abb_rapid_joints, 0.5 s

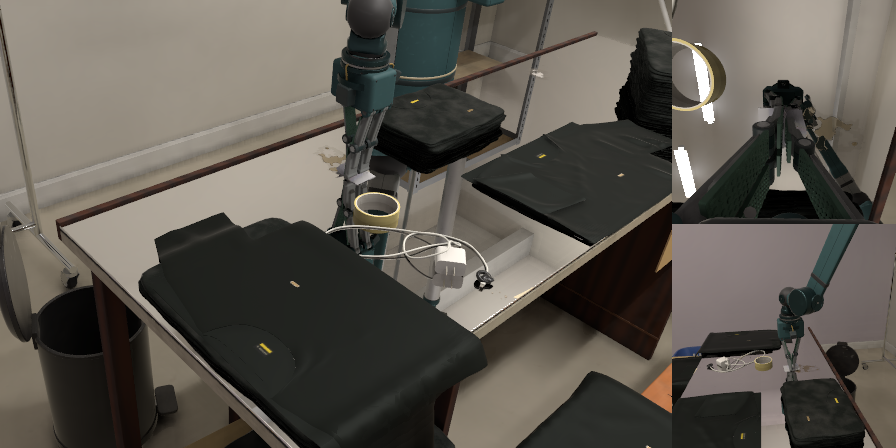R joints -35 46 150 0 90 35, 682 454 774, 0 -1 -100, 0 -100 1, 2. Torso joints 187. Camera 1619 1313 1471, -60 -58 -55, -72 69 7
MoveAbsJ [-35.0,45.5,150.1,-0.3,90.3,35.1], vmax, fine, tool0;
g_MoveTo 2.2;
Set_torso [187.4];

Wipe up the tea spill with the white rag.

MoveAbsJ [-36.0,45.5,150.8,-0.1,90.2,36.1], vmax, fine, tool0;
g_MoveTo 0.0;
